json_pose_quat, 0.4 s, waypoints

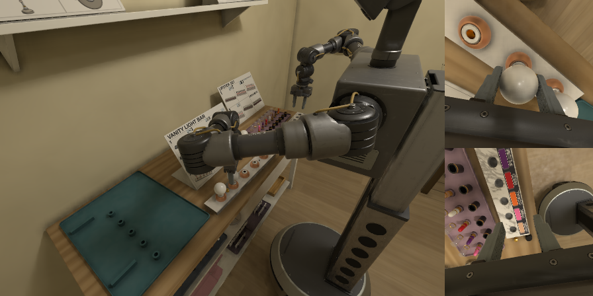R 373 -421 181, 0 0 -100, -100 4 0, 45. L 442 220 81, 0 0 -100, -35 94 0, 51. Base. Camera 65 755 722, 50 -63 -59, -81 -58 -7
{"right": {"position": [0.373, -0.421, 0.181], "rotation": [0.002, -0.693, 0.721, -0.001], "gripper": 0.045}, "left": {"position": [0.442, 0.220, 0.081], "rotation": [0.000, 0.176, -0.984, 0.001], "gripper": 0.051}, "base": [0.000, 0.000, 0.000]}

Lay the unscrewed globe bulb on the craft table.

{"left": {"position": [0.442, 0.221, 0.083], "rotation": [0.001, 0.175, -0.985, 0.000], "gripper": 0.047}}
